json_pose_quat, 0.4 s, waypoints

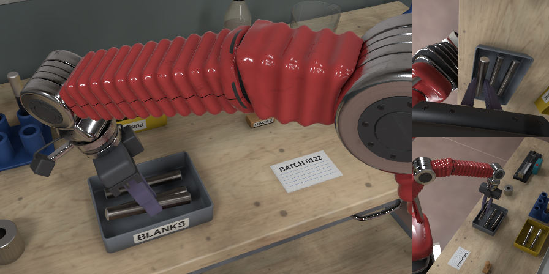R 63 554 70, 20 -27 -94, 68 73 -7, 21. Camera -324 279 672, 66 29 -69, 40 -92 0
{"arm": {"position": [0.063, 0.554, 0.070], "rotation": [0.144, 0.355, 0.919, -0.092], "gripper": 0.021}}

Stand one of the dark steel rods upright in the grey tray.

{"arm": {"position": [0.064, 0.554, 0.077], "rotation": [0.101, 0.360, 0.924, -0.077], "gripper": 0.012}}
